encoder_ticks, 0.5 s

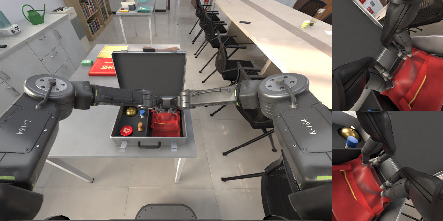R joints 88 20 -123 82 50 -35 72, 600 -43 858, 1 0 -100, 93 36 0, 0, tips 13 31 106, 22 40 105, 7 43 107, -8 36 47, -18 35 43. L joints 87 20 -121 81 51 -35 68, 601 40 859, 1 0 -100, -92 38 -1, 1, tips 12 -29 105, 18 -43 106, 3 -42 105, -8 -36 47, -18 -35 43. Torso joints 757. Base. Head 0 50. Camera 132 0 1422, 64 0 -77, 0 -100 0
3053,2274,654,2978,2616,1652,2862,0,13,31,106,22,40,105,7,43,107,-8,36,47,-18,35,43,3041,2277,676,2972,2625,1649,2825,1,12,-29,105,18,-43,106,3,-42,105,-8,-36,47,-18,-35,43,757,0,0,2048,2048,2616

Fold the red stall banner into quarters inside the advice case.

3114,2332,658,3150,2573,1570,2939,0,15,57,95,16,30,100,3,29,99,-8,37,47,-17,34,43,3099,2340,683,3145,2582,1567,2901,0,15,-53,94,16,-30,100,4,-32,99,-8,-35,47,-18,-35,43,760,0,0,2048,2048,2616
